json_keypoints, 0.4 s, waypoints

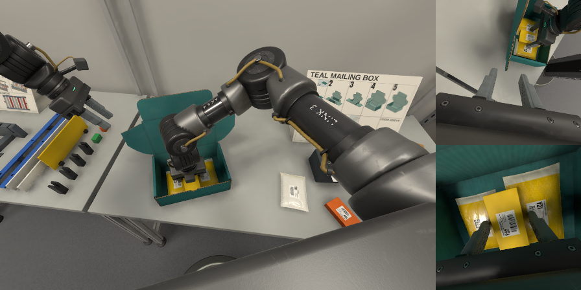R 466 2 37, 21 0 -98, 1 -100 0, 71. L 580 205 272, -7 -47 -88, -100 -1 9, 40. Head -14 52. Camera 123 -18 651, 60 -15 -79, -24 -97 0
{"right": {"points": [440.9, 1.4, 154.2, 465.7, 47.2, 37.0, 466.8, -43.6, 36.9]}, "left": {"points": [588.5, 262.0, 376.9, 549.8, 204.9, 274.2, 609.6, 205.4, 268.9]}, "head": [-0.246, 0.909]}

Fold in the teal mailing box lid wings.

{"right": {"points": [436.2, -2.9, 212.5, 461.0, 43.0, 95.2, 462.2, -47.8, 95.1]}, "left": {"points": [588.6, 261.5, 376.9, 549.9, 204.4, 274.2, 609.7, 204.9, 269.0]}, "head": [-0.247, 0.909]}
